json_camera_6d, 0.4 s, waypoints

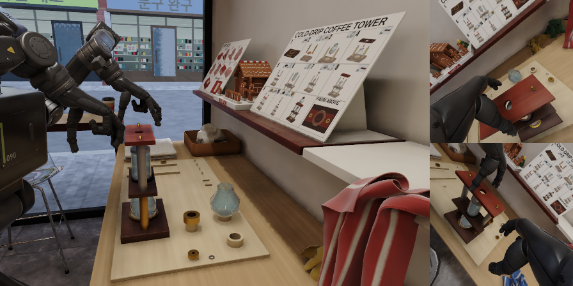R -278 3 667, -2 96 27, 83 -14 55, 73, tips 15 3 124, 24 91 125, 6 91 125, -10 41 65, -22 39 59. L -228 -60 852, 0 97 23, -96 6 -26, 96, tips 15 8 124, 24 -106 124, 6 -102 125, -10 -39 64, -22 -39 59. Base. Camera 1281, 2 -96 -27
{"right": {"position": [-0.278, 0.003, 0.667], "rotation": [-0.564, -0.236, 0.791, 0.826, -0.138, 0.547], "gripper": 0.073, "thumb": [0.015, 0.003, 0.124], "index": [0.024, 0.091, 0.125], "middle": [0.006, 0.091, 0.125], "ring": [-0.010, 0.041, 0.065], "little": [-0.022, 0.039, 0.059]}, "left": {"position": [-0.228, -0.060, 0.852], "rotation": [0.265, 0.221, -0.939, -0.964, 0.064, -0.257], "gripper": 0.096, "thumb": [0.015, 0.008, 0.124], "index": [0.024, -0.106, 0.124], "middle": [0.006, -0.102, 0.125], "ring": [-0.010, -0.039, 0.064], "little": [-0.022, -0.039, 0.059]}, "base": [0.000, 0.000, 0.000]}

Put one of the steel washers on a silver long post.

{"right": {"position": [-0.278, 0.003, 0.667], "rotation": [-0.564, -0.235, 0.791, 0.825, -0.138, 0.547], "gripper": 0.073, "thumb": [0.015, 0.003, 0.124], "index": [0.024, 0.091, 0.125], "middle": [0.006, 0.090, 0.125], "ring": [-0.010, 0.041, 0.065], "little": [-0.021, 0.039, 0.059]}, "left": {"position": [-0.227, -0.069, 0.849], "rotation": [0.265, 0.220, -0.939, -0.964, 0.063, -0.257], "gripper": 0.095, "thumb": [0.015, 0.008, 0.124], "index": [0.024, -0.103, 0.125], "middle": [0.006, -0.102, 0.125], "ring": [-0.010, -0.041, 0.066], "little": [-0.022, -0.039, 0.059]}, "base": [0.000, 0.000, 0.000]}
